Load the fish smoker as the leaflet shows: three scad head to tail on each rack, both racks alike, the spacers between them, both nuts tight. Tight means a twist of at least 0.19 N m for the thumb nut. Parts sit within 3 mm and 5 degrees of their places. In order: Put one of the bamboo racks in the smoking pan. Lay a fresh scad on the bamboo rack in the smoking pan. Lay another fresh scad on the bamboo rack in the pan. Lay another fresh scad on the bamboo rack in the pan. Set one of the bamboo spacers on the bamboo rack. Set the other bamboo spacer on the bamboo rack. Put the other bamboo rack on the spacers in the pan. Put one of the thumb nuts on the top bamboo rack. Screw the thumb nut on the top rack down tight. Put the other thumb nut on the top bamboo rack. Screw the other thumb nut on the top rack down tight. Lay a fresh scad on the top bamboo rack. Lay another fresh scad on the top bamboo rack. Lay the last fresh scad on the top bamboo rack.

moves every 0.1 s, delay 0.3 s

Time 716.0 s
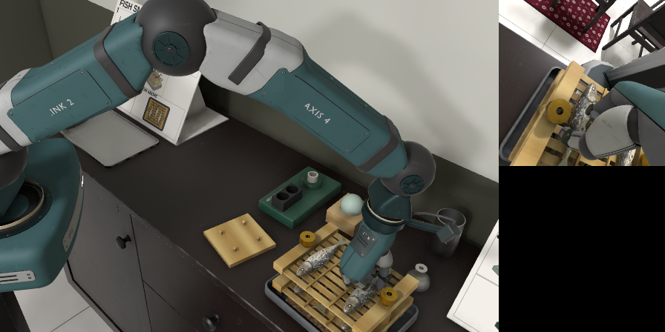C537 R553661388536588531420546461000t531545621i521542563m504550622e479555390

R500500500500501500500t500500501
Rt499501500m500499501
Rt498496501
Rt497495501m500498500
R500499500
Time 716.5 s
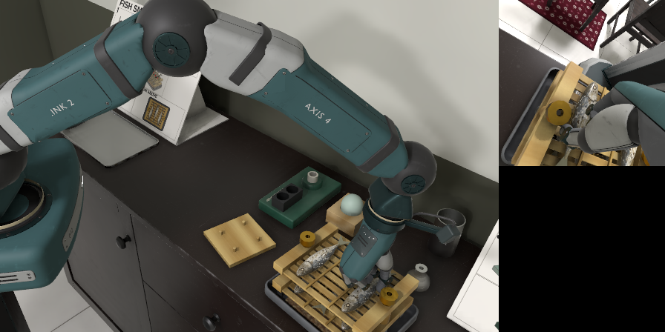C537 R553661388537588529419546463000t532547621i521542563m505551622e479556390

R500496500t499497501m499499499
R499492500t501501499m500501499
R497489500t502503499m500501500
R496489499t501505498
R495491496t501504499
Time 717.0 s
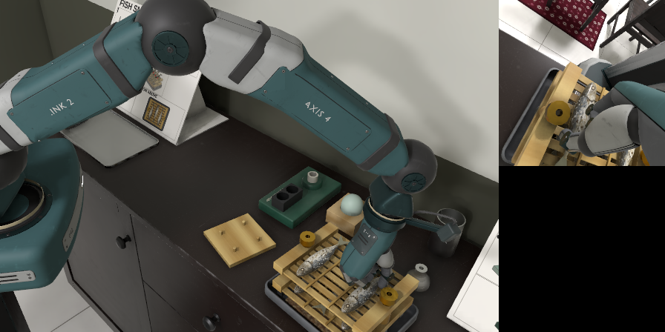C537 R553659388537588529419546463000t530542622i521542563m504549621e478555390

R494494493
R492496491t500501500
R491497489
R491499489t500501500
R492500489500500500500
